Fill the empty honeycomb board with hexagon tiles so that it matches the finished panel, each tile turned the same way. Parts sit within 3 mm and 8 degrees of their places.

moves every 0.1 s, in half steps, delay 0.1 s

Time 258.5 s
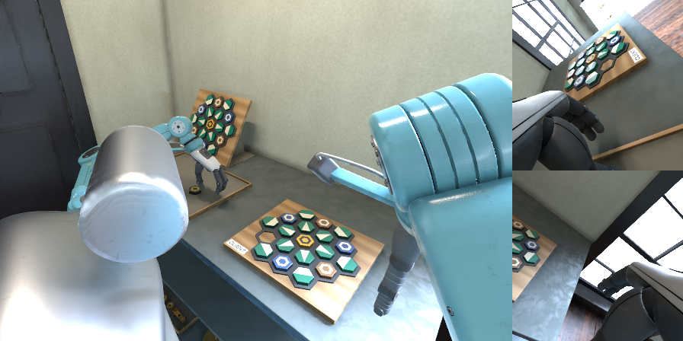C528 R548565306499600500582501557096t515488623i521606624m504606625e538569242 L462621448501600499407501536047t515484624i521423625m504422626e377599442

L417504575500486502500
L419506575500486502500
L421506575502486502500e474494482
L423504571502486502500
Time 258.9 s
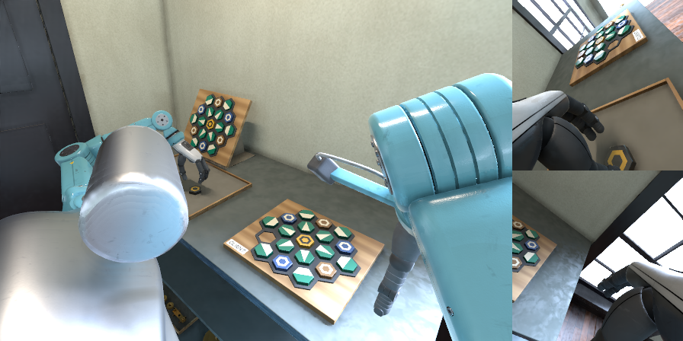C528 R548565306499600500582501557096t515488623i521606624m504606625e538569242 L444622464501600499403501525047t515484624i521423625m504422626e366595435

L429504565500488500500
L437506557500490500500
L448506548500490502500
L458508538502492502500
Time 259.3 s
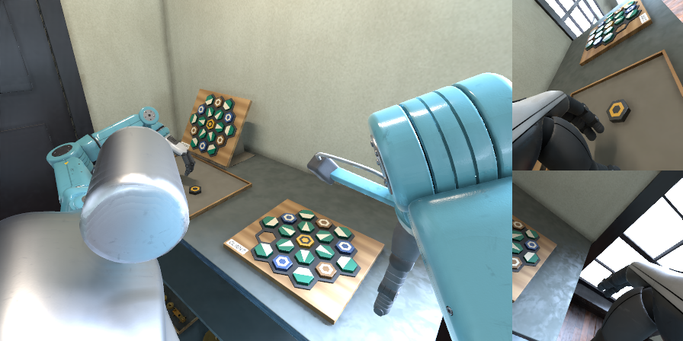C528 R548565306499600500582501557096t515488623i521606624m504606625e539569242 L429623478501600499401501516047t515484624i521423625m504422626e363594433

L470508528502494502500
L482512518
L492516510500498500500
L496518504
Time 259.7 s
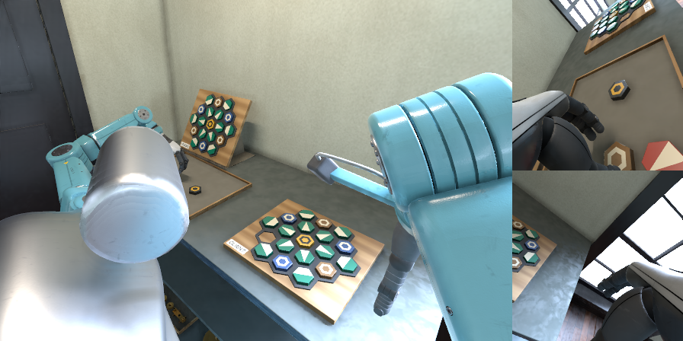C528 R548565306499600500582501557096t515488623i521606624m504606625e539569242 L422625484500600500401500512047t515484624i521423625m504422626e363594433

L498518500
L500516500
L500510500
L502506500
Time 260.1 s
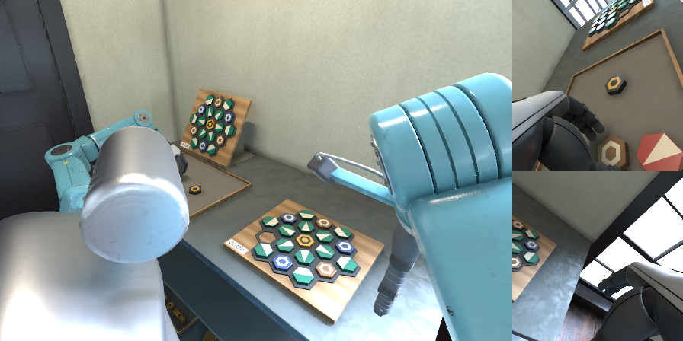C528 R548565306499600500582501557096t515488623i521606624m504606625e539569242 L421629485500600500401500511047t515484624i521423625m504422626e362594432

hold
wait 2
Lt500501500i500498500m500498500
L500502498
L498506498
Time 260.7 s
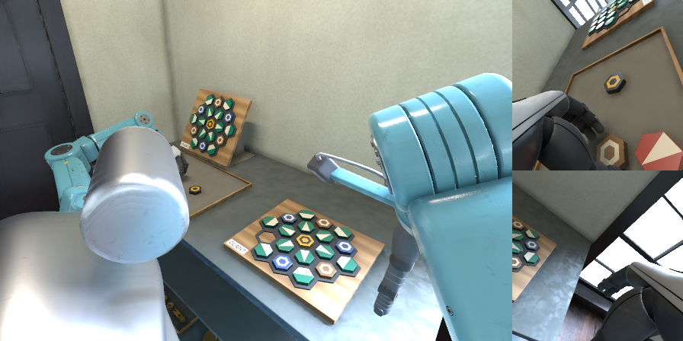C528 R548565306499600500582501557096t515488623i521606624m504606625e539569242 L421629485500600500401500511047t515484624i521422625m504422626e362594432

L498510498
L500510500
L500510500
L500510500
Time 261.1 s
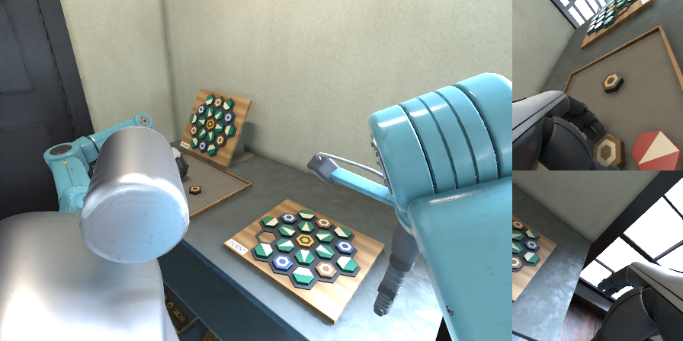C528 R548565306499600500582501557096t515488623i521606624m504606625e539569242 L421631484500600500401500511049t515485624i521421625m504420626e361593432

L498508500
L498506502
L498506502
L500504500
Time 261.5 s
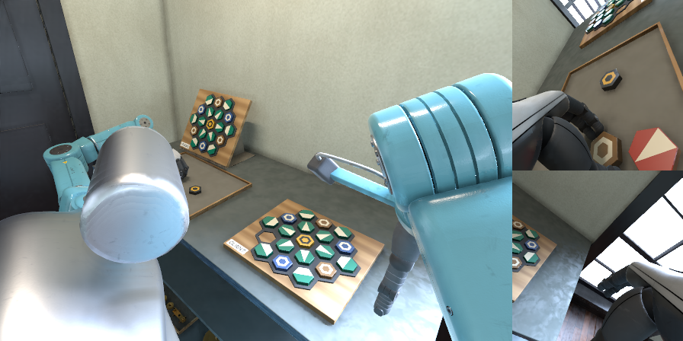C528 R548565306499600500582501557096t515488623i521606624m504606625e539569242 L421633485500600500401500511049t515485624i521421625m504420626e361593431

hold
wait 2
Lt500495500i500505500m500505500
hold
Lt500495500i500505500m500506500
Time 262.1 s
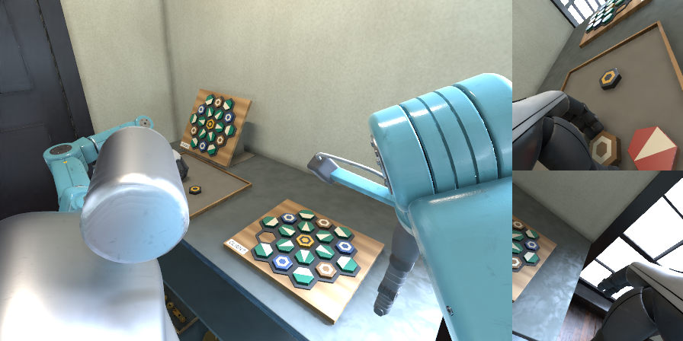C528 R548565306499600500582501557096t515488623i521606624m504606625e539569242 L421633485500600500401500511047t515484624i521422625m504422626e361593431

Lt500499500i500505500m500506500
Lt501497499i500501500m500501499
Lt501491499i500503500m500501499
Lt501485498i500505499m501502499
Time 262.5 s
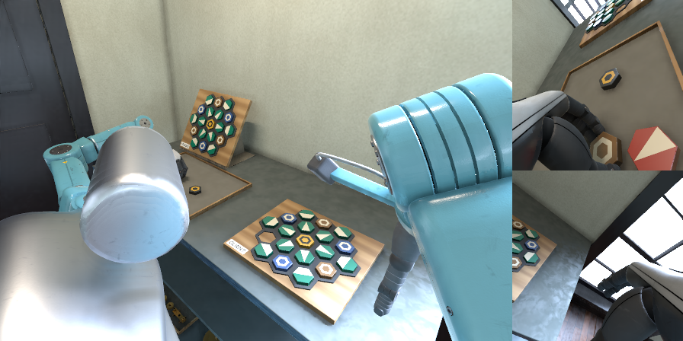C528 R548565306499600500582501557096t515488623i521606624m504606625e539569242 L421633485500600500401500511041t515482624i521426625m504426625e361593431

Li500507499m501504499
Lt500487497i500509498m500506498
Li500510498
hold
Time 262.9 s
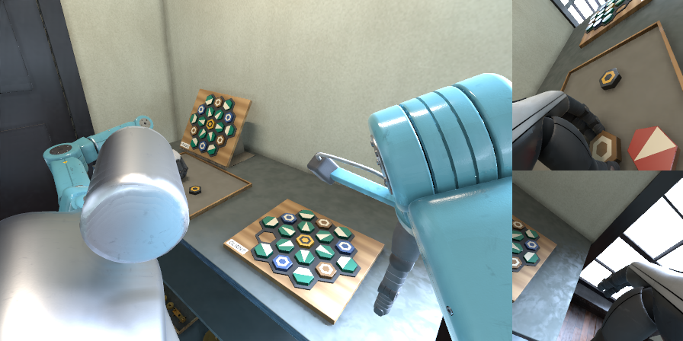C528 R548565306499600500582501557096t515488623i521606624m504606625e539569242 L421633485500600500401500511039t515480624i521426625m504426625e361593431

Lt501486498i499508499m500506499
hold
Re496494492 L500496500e500490500
L500490500
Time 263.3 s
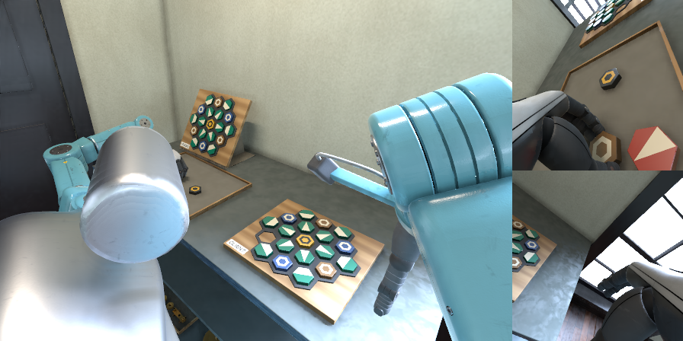C528 R548565306499600500582501557096t515488623i521606624m504606625e539569242 L421633485500600500401500511039t515480624i521426625m504426625e361593431

L500482500
L502476500
L504470496
L508470486
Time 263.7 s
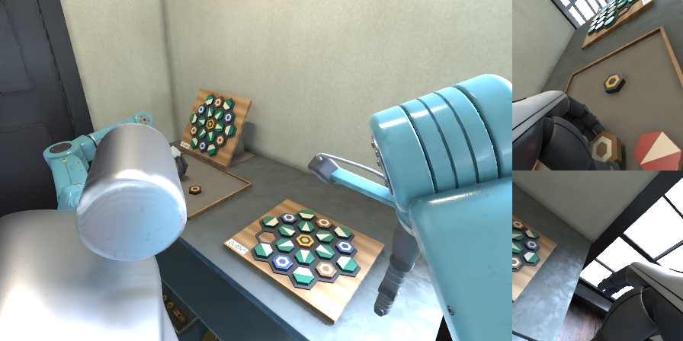C528 R549565306499600499582501557096t515488623i521606624m504606625e538568241 L421629485500600499401500511039t515480624i521426625m504426625e361592432

L520476478500498500500
L532482470500496500500
L544486460500494500500
L554488448500492500500
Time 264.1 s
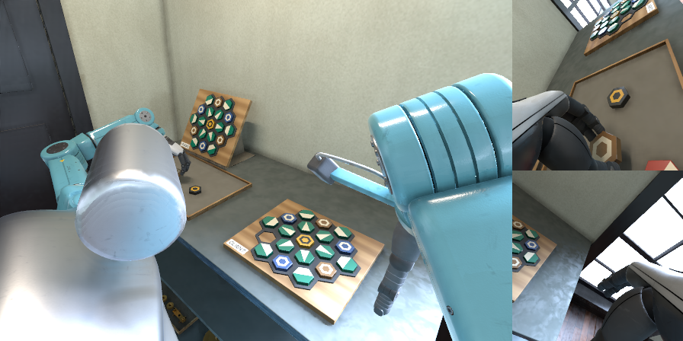C528 R548565306499600500582501557096t515488623i521606624m504606625e538568241 L426624479500600500400500509039t515480624i521426625m504426625e361591431

L567488439500490500500
L577490433500488500500
L583492427500488498500
L583494423500490498500
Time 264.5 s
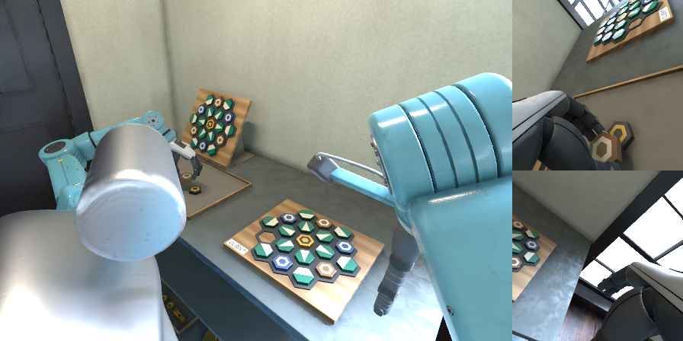C528 R548565306499600499582501557096t515488623i521606624m504606625e538568241 L441622466499600500400499501039t515480624i521426625m504426625e360590430

L581496421498490498500
L579496421498488498500
L579496423498488500500
L581496427500488500500
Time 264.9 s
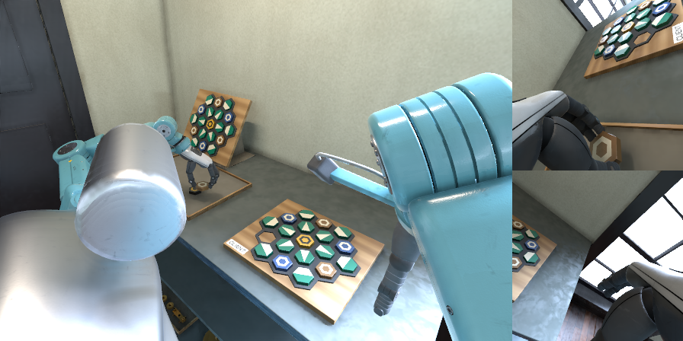C528 R548565306499600499582501557096t515488623i521606624m504606625e538568241 L457621451500600500400500494039t515480624i521426625m504426625e366593435

L581498427500488498500e586532545
L581498425500488498500
L581496425500488498500
L583500423498488500500
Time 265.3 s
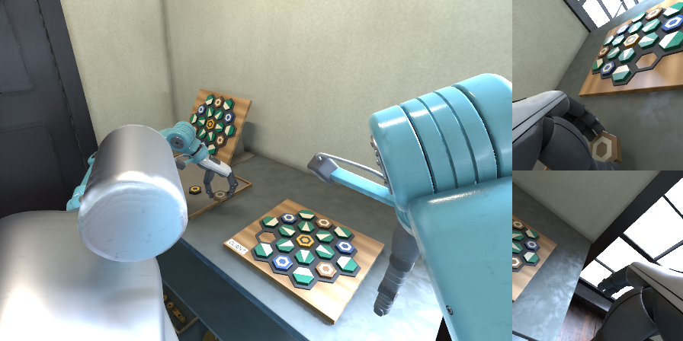C528 R548565306499600499582501557096t515488623i521606624m504606625e538568241 L476620433500600501401500484039t515480624i521426625m504426625e385600445

L585500423498488500500
L585500425500490500500
L581500429500490498500
L575502433500490498500
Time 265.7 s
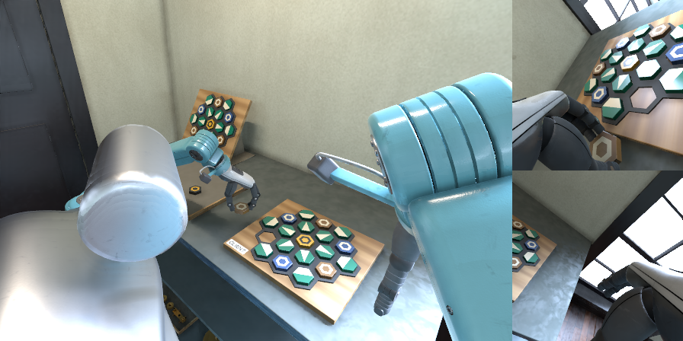C528 R548565306499600499582501557096t515488623i521606624m504606625e538568241 L492620419500600500403500477039t515480624i521426625m504426625e413603449

L565504439500490500500
L554506446500492500500
L542510456500494498500t500487497i500509498m501505499
L532510466500496498500
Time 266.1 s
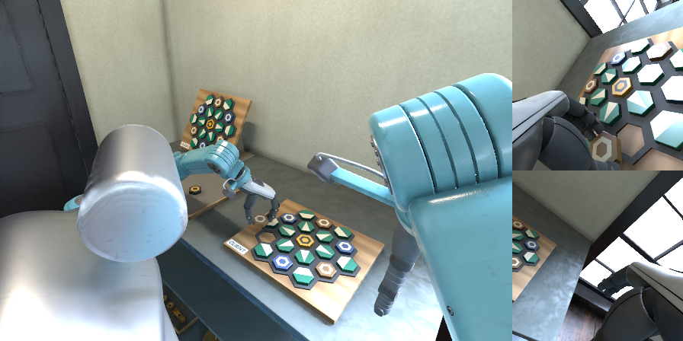C528 R548565306499600499582501557096t515488623i521606624m504606625e538568241 L508622404500600500405500470039t515480624i521426625m504426625e435603445

L522514476500496500500
L514518484
L506522492
L502520498
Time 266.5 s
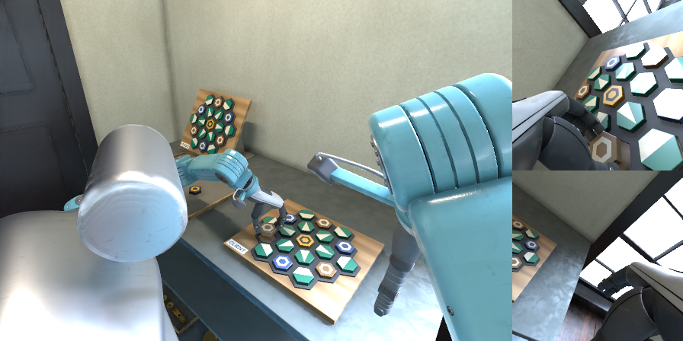C528 R548565306499600500582501557096t515488623i521606624m504606625e538568241 L512625400500600500406500467039t514480624i521427625m504426625e442604441

L500518500
L498514500
L498508502
hold
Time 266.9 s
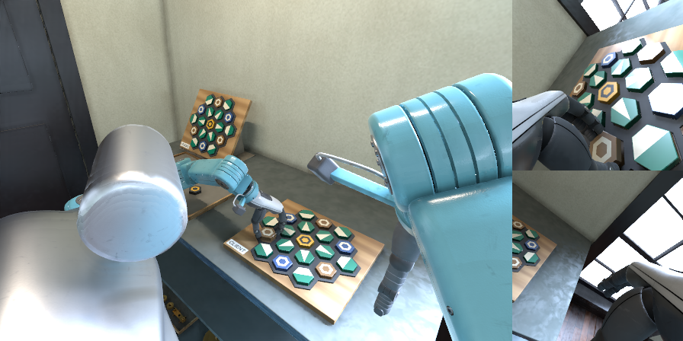C528 R548565306499600500582501557096t515488623i521606624m504606625e538568241 L512628400500600500405500467039t514480624i521427625m504426625e442607441

L500500500
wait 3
L502502500500498500500
hold
L500504500
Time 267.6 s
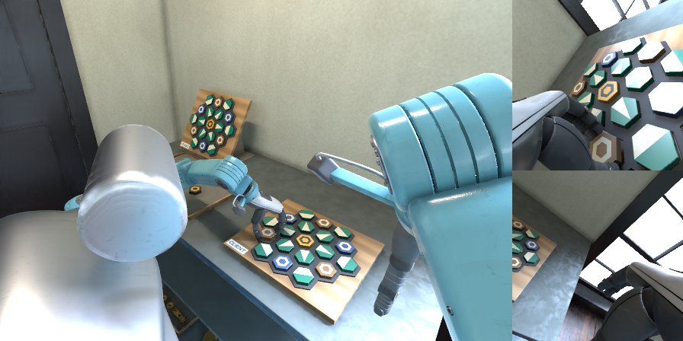C528 R548565306499600500582501557096t515488623i521606624m504606625e538568241 L512629400500600500406500467039t514480624i521427625m504426625e442607441

L498504500
L500504500t502486498m499505499
L500504500
L500504500
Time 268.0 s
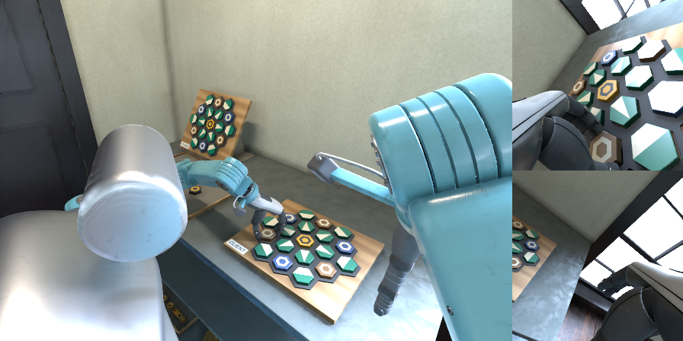C528 R548565306499600500582501557096t515488623i521606624m504606625e538568241 L512630400500600500406500467039t514480624i521427625m504426625e442607441

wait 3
L498502500
hold
L500502500
hold
hold
L500502500500502500500
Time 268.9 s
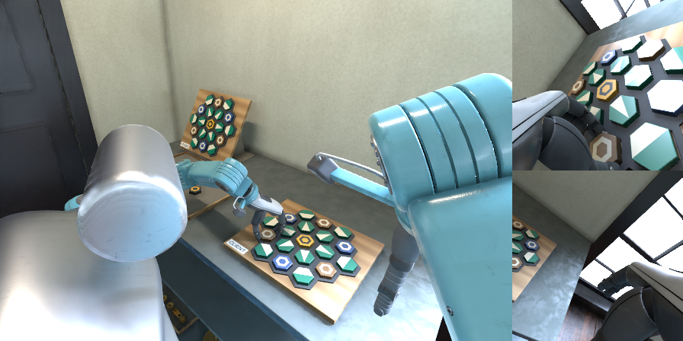C528 R548565306499600500582501557096t515488623i521606624m504606625e538568241 L512630400500600500406500467039t515480624i521427625m503426625e441608441

L500502500500504500500
L500504500
hold
hold
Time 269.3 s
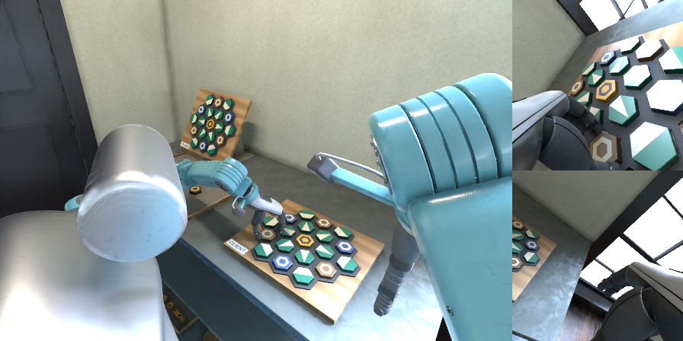C528 R548565306499600500582501557096t515488623i521606624m504606625e538568241 L512630400500600500405500468039t515480624i521427625m503426625e441608442

Lt499486497m501504499
L500502502
hold
hold
hold
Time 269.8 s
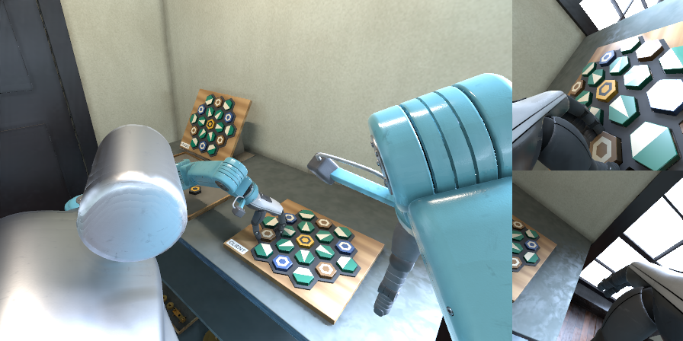C528 R548565306499600500582501557096t515488623i521606624m504606625e538568241 L512630400500600500405500468039t514481624i521427625m504426625e441608442

Lt500493499i500504500m500502500
Lt501500500i500501500m500501500
Lt500501500i500499500m500499500
Lt500501500i500498500m500498500
Lt500501500i500497500m500497500
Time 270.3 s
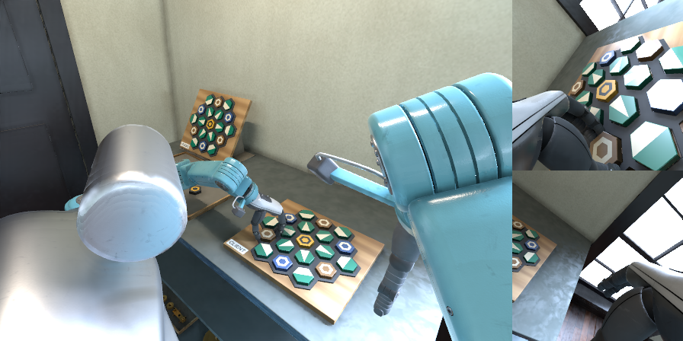C528 R548565306499600500582501557096t515488623i521606624m504606625e538568241 L512630400500600500405500468041t515483624i521426625m504426625e441608442

Lt500501500m500497500
Lt500501500i500497500m500497500
hold
hold
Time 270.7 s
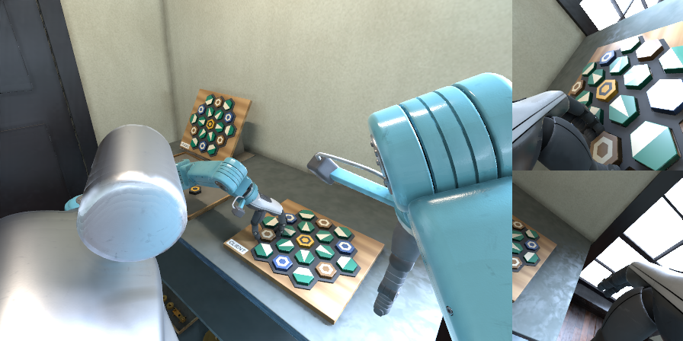C528 R548565306499600500582501557096t515488623i521606624m504606625e538568241 L512630400500600500405500468044t515484624i521424625m504424625e441608442

L500500500m500497501
hold
hold
Li500501500
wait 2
L500496500
L500490500
L500480498
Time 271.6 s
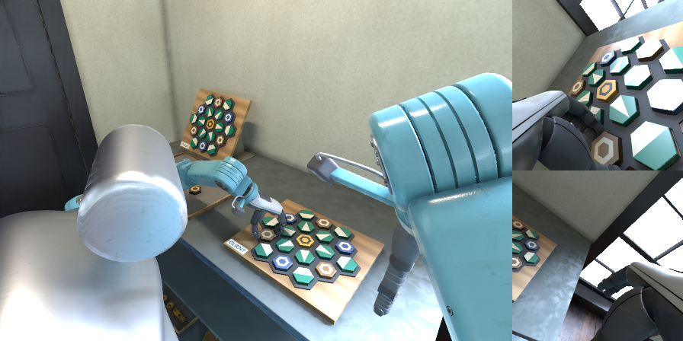C528 R548565306499600500582501557096t515488623i521606624m504606625e538568241 L512630400500600500405500468046t515484624i521423625m504422626e441608442

L500468498m500501500
L500456500e506470496
L500448502
L500452500i500499500
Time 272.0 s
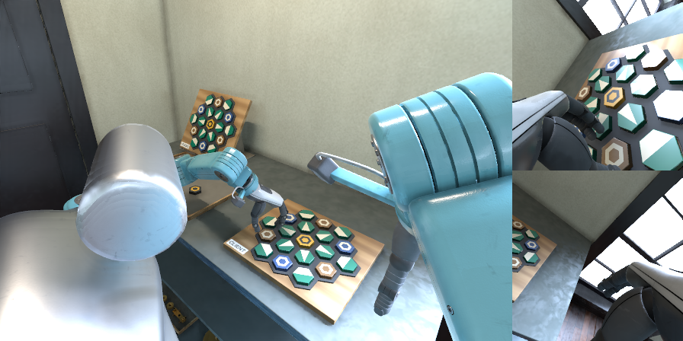C528 R548565306499600500582501557096t515488623i521606624m504606625e538568241 L512622400500600500405500468046t515484624i521423625m504422626e442604441

L502462500
L502474500
L500484498
hold
